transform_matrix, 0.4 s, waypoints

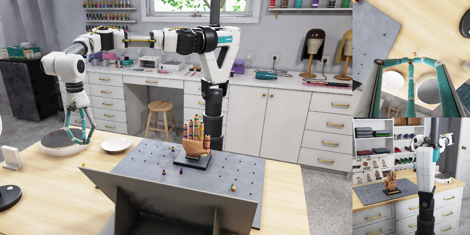R 246 -758 137, 0 -1 -100, -70 -71 0, 11, tips 0 -14 198, 8 5 198, -10 5 199. Base. Camera 1187 -799 611, -83 39 -40, 42 91 -1
matrix: 0.712 -0.702 0.002 0.246 -0.702 -0.712 -0.007 -0.758 0.007 0.004 -1.000 0.137; gripper: 0.011; thumb: 0.000 -0.014 0.198; index: 0.008 0.005 0.198; middle: -0.010 0.005 0.199
base: 0.000 0.000 0.000

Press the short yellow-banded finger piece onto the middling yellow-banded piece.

matrix: 0.713 -0.701 0.000 0.283 -0.701 -0.713 0.001 -0.652 0.000 0.000 -1.000 0.186; gripper: 0.000; thumb: 0.000 -0.004 0.195; index: -0.002 -0.002 0.194; middle: 0.001 -0.003 0.194
